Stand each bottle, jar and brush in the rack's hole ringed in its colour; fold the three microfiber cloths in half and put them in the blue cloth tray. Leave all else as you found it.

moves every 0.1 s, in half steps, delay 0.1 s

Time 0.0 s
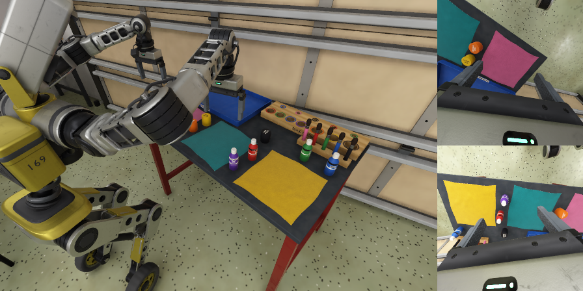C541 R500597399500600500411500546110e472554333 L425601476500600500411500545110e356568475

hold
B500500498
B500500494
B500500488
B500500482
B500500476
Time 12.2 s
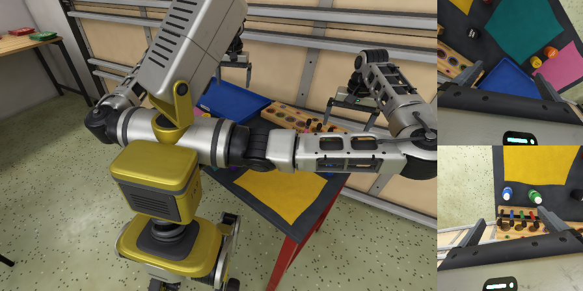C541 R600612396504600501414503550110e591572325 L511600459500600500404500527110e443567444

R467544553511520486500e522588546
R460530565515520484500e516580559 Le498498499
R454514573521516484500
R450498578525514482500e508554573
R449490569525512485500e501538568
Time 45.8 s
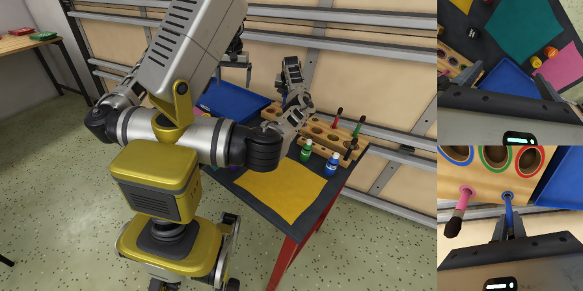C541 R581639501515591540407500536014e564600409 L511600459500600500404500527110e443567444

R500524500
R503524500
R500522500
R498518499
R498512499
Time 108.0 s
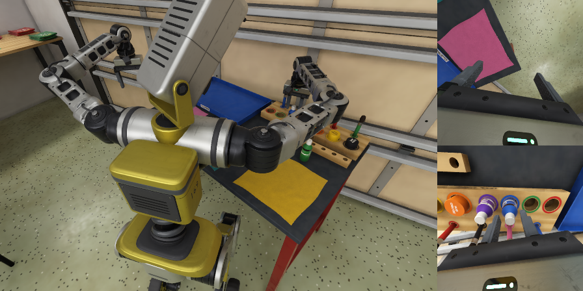C541 R583638470505600508414500550042e581589394 L403609480501600500400501490110e360577426

R498444483
R500450459500502500500e525476463
R503466430501506498500
R502484412501508498500
R500496405501508498500
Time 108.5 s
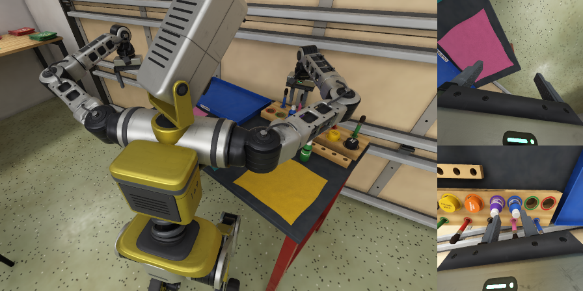C541 R583626462505599509415500552042e586584386 L403609480501600500400501490110e360577426

R500506402500508500500
R501506400500508500500
R499506399500508500500
R499506399500510500500
R501508400500510500500
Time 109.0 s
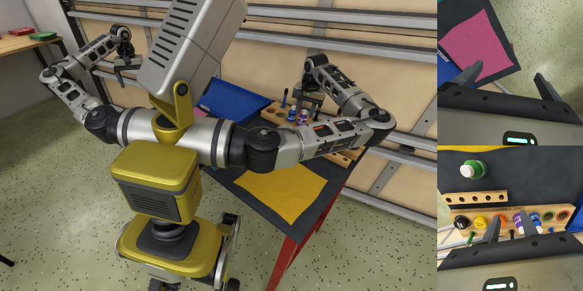C541 R583626436507599510419500558042e596586362 L403609480501600500400501490110e360577426

R502510406501508498500
R501524419501506498500
R500538436500504500500
R500548459499504502500
R500548477
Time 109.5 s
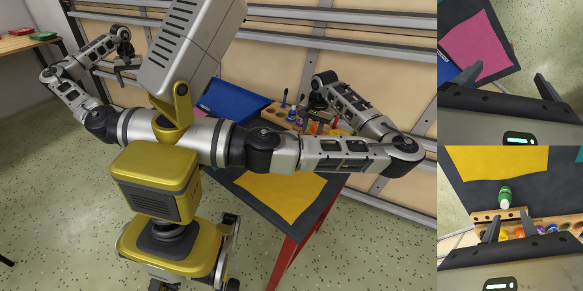C541 R583631413509599511423500563042e596588338 L403609480501600500400501490110e360577426

R500542490
R500532497
R500516500
hold
R500500500
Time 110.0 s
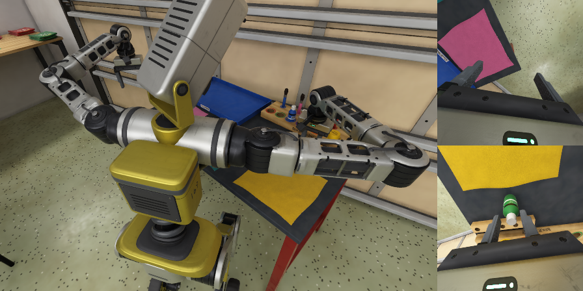C541 R583641410509599510423500564042e596589334 L403609480501600500400501490110e360577426

hold
R500500500500500500494
R499498502
R497496503
R497496503500500500494
hold
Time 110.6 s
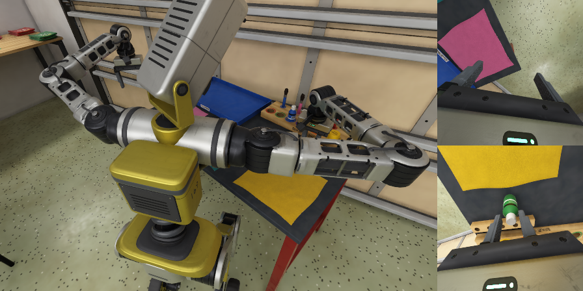C541 R583640410509599510423500564030e596589335 L403609480501600500400501490110e360577426

R500500500500500500494
hold
R500500500500500500494
hold
R500500500500500500494
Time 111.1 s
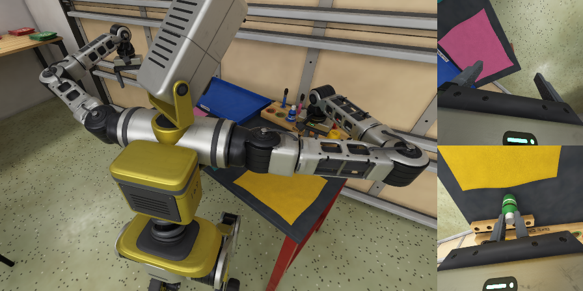C541 R583640410509599510423500564019e596589335 L403609480501600500400501490110e360577426

hold
hold
R500488500
R500472500
R499454504
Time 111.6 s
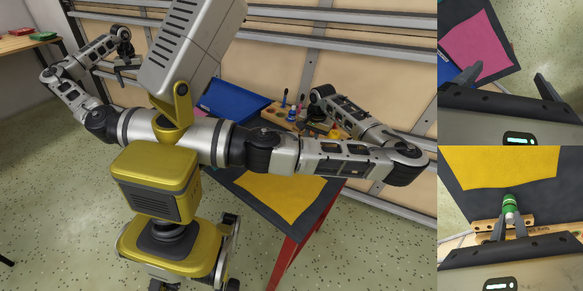C541 R583639410509599510423500564019e596589335 L403609480501600500400501490110e360577426

R496446512500498500500
R484452536500496500500
R471466561500494500500e505488573
R464482582500492500500e502484589
R464490589501490498500
